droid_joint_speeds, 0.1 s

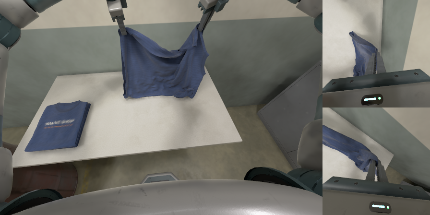R joints 107 37 -96 78 -93 78 -166, 807 -279 1280, 43 2 -90, 42 -89 18, 8. L joints 102 23 -84 78 77 -89 -24, 792 121 1285, 43 2 -90, 89 18 42, 5. Torso joints 846. Base. Head -5 55. Camera 130 -7 1560, 57 -5 -82, -9 -100 0

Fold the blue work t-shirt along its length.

[0.11, 0.04, 0.06, -0.07, -0.11, -0.11, 0.04, 0.94, 0.17, 0.06, -0.07, 0.02, -0.10, 0.15, -0.13, 0.98, -0.007, 0.000, 0.000, 0.00, 0.00, 0.00]
